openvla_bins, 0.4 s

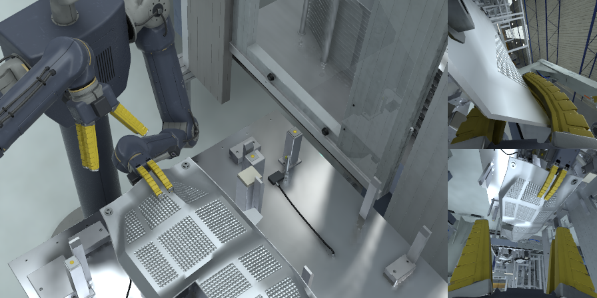R -236 5 1582, 35 80 48, 71 -56 42, 110. L -138 116 1745, 48 43 -76, -29 -75 -60, 3. Camera 1874, 3 -58 -81

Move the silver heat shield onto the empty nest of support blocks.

128 128 128 128 128 128 255 80 167 123 128 128 128 1
